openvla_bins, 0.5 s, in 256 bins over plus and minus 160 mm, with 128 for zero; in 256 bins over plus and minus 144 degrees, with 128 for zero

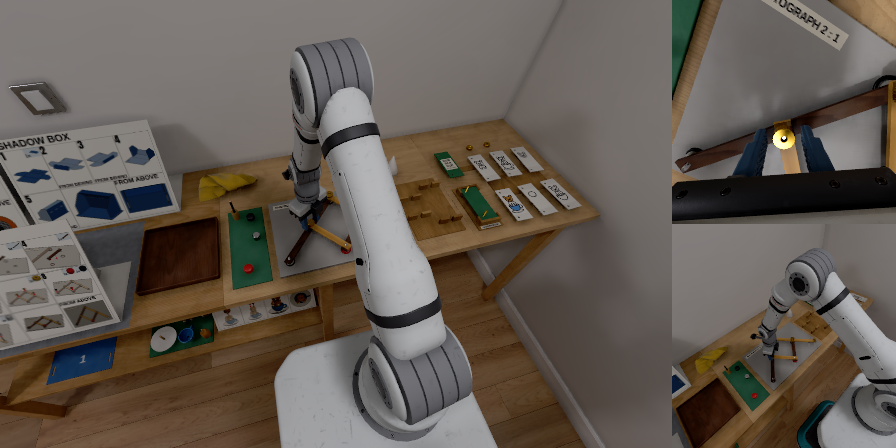R -80 -7 943, 0 59 81, 66 -61 45, 38. Base. Head -14 53. Camera 803, 0 -60 -80

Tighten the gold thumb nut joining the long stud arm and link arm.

128 128 128 128 128 128 60 128 128 128 128 128
